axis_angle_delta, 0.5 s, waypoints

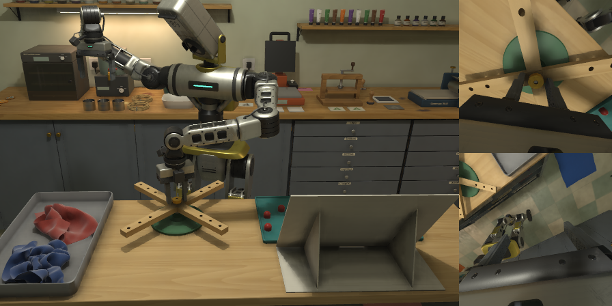R 251 -353 408, 0 0 -100, 0 -100 0, 110. L 470 25 86, 0 0 -100, -63 77 0, 42. Base. Camera 1553 485 761, -88 -23 -40, -26 97 1

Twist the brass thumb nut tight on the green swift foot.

right position: 0.0 0.1 0.0
left position: 0.0 0.0 0.0; gripper: 0.8
base: 0.0 0.0 0.0
